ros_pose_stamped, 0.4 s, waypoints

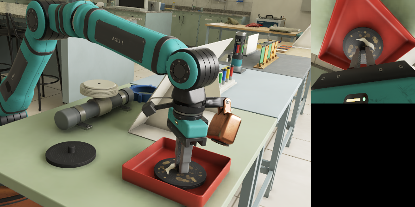R 967 -228 29, 0 0 -100, -72 69 0, 16. Camera 1183 -813 386, -43 84 -33, 88 47 7
pose: {position: {x: 0.9665, y: -0.2279, z: 0.0294}, orientation: {x: 0.392, y: -0.920, z: 0.000, w: 0.001}}
gripper: {position: 0.0158}

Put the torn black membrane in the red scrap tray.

pose: {position: {x: 0.9665, y: -0.2281, z: 0.0277}, orientation: {x: 0.392, y: -0.920, z: -0.001, w: 0.001}}
gripper: {position: 0.0418}
